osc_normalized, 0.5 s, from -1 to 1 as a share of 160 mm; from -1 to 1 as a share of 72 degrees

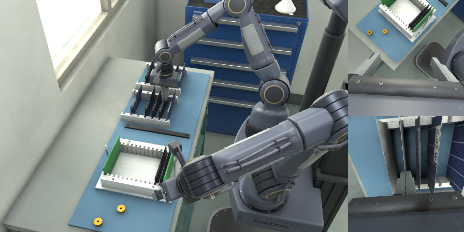R 483 -226 78, 0 0 -100, 100 -1 0, 0. L 310 351 272, 33 -42 -85, -79 -61 0, 110. Base. Camera 197 908 1058, 16 -72 -68, -98 -22 0

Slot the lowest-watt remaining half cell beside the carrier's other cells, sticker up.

[-0.001, 0.007, 0.074, 0.000, 0.000, 0.000, 1.00, 0.000, 0.000, 0.000, 0.000, 0.000, 0.000, -1.00, 0.000, 0.000, 0.000]
